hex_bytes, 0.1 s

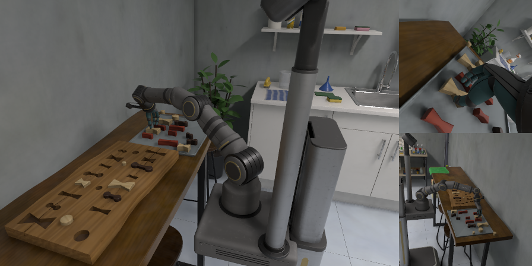R -228 532 1199, 0 100 0, 31 0 95, 33, tips 12 16 104, 20 62 105, 5 62 105. Base. Camera 580, 0 43 90, 100 -1 0

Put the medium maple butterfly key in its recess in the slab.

8077F58837FF8017E4AA18038447FE7FF7C78017FB7B8808800800800
